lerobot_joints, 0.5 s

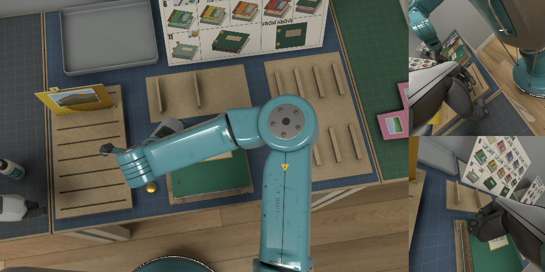R joints 114 19 -110 119 66 -98 139, 477 -99 60, 1 1 -100, 78 -63 0, 2, tips 23 43 121, 23 53 123, 8 66 126. L joints 114 82 -104 135 114 -58 -45, 346 228 93, 0 0 -100, -1 100 0, 23, tips 16 -20 106, 17 -73 107, 6 -44 74. Torso joints 206. Base. Camera 199 -143 979, 29 -4 -95, -14 -99 0
{"right_j1.pos": 113.9, "right_j2.pos": 19.0, "right_j3.pos": -110.3, "right_j4.pos": 118.7, "right_j5.pos": 66.0, "right_j6.pos": -97.7, "right_j7.pos": 139.4, "right_grip.pos": 2, "right_thumb_x.pos": 22.9, "right_thumb_y.pos": 43.0, "right_thumb_z.pos": 121.2, "right_index_x.pos": 23.4, "right_index_y.pos": 53.4, "right_index_z.pos": 123.4, "right_middle_x.pos": 8.2, "right_middle_y.pos": 65.8, "right_middle_z.pos": 125.7, "left_j1.pos": 113.6, "left_j2.pos": 82.0, "left_j3.pos": -104.2, "left_j4.pos": 135.0, "left_j5.pos": 113.7, "left_j6.pos": -58.0, "left_j7.pos": -44.5, "left_grip.pos": 24, "left_thumb_x.pos": 16.2, "left_thumb_y.pos": -20.3, "left_thumb_z.pos": 106.4, "left_index_x.pos": 16.5, "left_index_y.pos": -73.0, "left_index_z.pos": 107.3, "left_middle_x.pos": 6.5, "left_middle_y.pos": -43.8, "left_middle_z.pos": 73.9, "t1.pos": 206.3, "forward.pos": 0.0, "left.pos": 0.0, "turn_left.pos": 0.0}

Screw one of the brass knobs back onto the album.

{"right_j1.pos": 118.5, "right_j2.pos": 36.9, "right_j3.pos": -118.4, "right_j4.pos": 130.4, "right_j5.pos": 47.5, "right_j6.pos": -64.6, "right_j7.pos": 94.6, "right_grip.pos": 59, "right_thumb_x.pos": 13.2, "right_thumb_y.pos": 10.7, "right_thumb_z.pos": 123.9, "right_index_x.pos": 23.4, "right_index_y.pos": 84.3, "right_index_z.pos": 124.4, "right_middle_x.pos": 6.0, "right_middle_y.pos": 81.4, "right_middle_z.pos": 125.3, "left_j1.pos": 113.2, "left_j2.pos": 81.9, "left_j3.pos": -104.5, "left_j4.pos": 134.8, "left_j5.pos": 113.4, "left_j6.pos": -57.6, "left_j7.pos": -44.9, "left_grip.pos": 24, "left_thumb_x.pos": 16.3, "left_thumb_y.pos": -19.9, "left_thumb_z.pos": 106.8, "left_index_x.pos": 16.4, "left_index_y.pos": -72.9, "left_index_z.pos": 107.2, "left_middle_x.pos": 6.5, "left_middle_y.pos": -43.9, "left_middle_z.pos": 73.4, "t1.pos": 208.7, "forward.pos": 0.1, "left.pos": 0.0, "turn_left.pos": 0.0}
